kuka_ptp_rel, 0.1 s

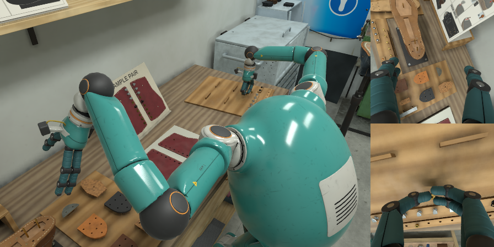R joints 90 91 -68 95 -83 82 -81, 510 -414 852, 0 0 -100, 31 -95 0, 0, tips 0 -10 130, 12 5 129, -12 9 131. L joints 117 146 -62 119 -94 104 -6, 244 625 1129, 20 54 -82, 98 -7 19, 126, tips 0 75 145, 12 -74 147, -12 -74 147. Torso joints 391. Base. Camera -338 676 1611, 64 -50 -58, -62 -79 0

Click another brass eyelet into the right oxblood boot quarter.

R: PTP_REL {A1 0.70, A2 0.23, A3 0.51, A4 0.56, A5 0.32, A6 1.08, A7 0.58}
R: GRIP(0.2)
